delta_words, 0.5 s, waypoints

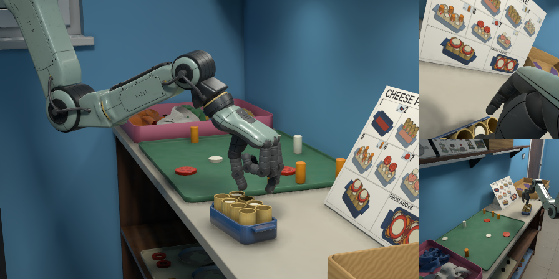R 86 399 1310, 0 100 0, 92 0 -40, 22, tips 19 27 149, 20 85 150, 8 53 89, -13 48 79. Base. Camera 501, 0 23 97, 100 2 0

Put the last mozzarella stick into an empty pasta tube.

R right 47 up 1 away 179 ccw 10 close 1t500500500i500500500m500500500r500500500
